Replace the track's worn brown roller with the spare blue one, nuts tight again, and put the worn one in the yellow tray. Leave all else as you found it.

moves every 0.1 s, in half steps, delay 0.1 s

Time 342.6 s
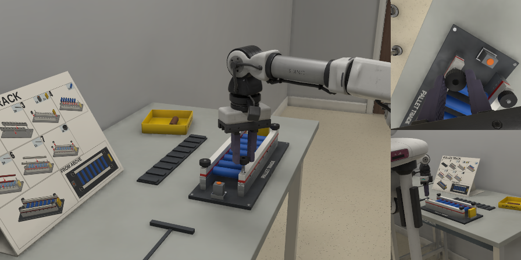C519 R528607503500600500406500465027e600549449

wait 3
R500502500
R500504500
R500508500
R500512500
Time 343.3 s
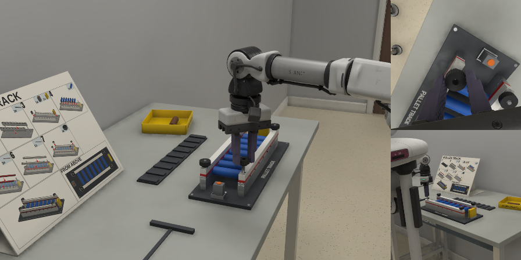C519 R528607503500600500406500465027e600549449

R500514500
R500512500
R500510500
R502510501
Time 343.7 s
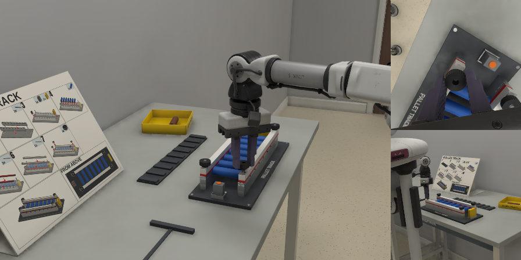C519 R528610503500600500406500465027e600550448

R502508501
R501506498
hold
hold
R501504498500548500500
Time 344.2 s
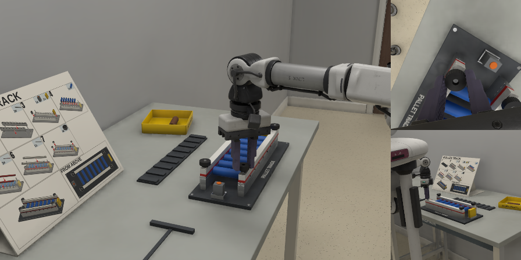C519 R528611503500600501406500465027e600551448

R501504498500598500500
R501504498498626499500
R501504498500628500500
R501506498500628500500e490544491
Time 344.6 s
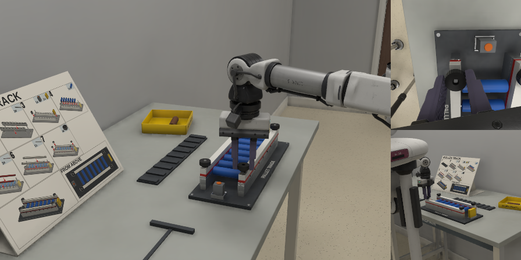C519 R528611503500600501408500539027e598557447

R501506498500628500500
R501506498500628500500
R501506498500628500500
R498506499500628500500
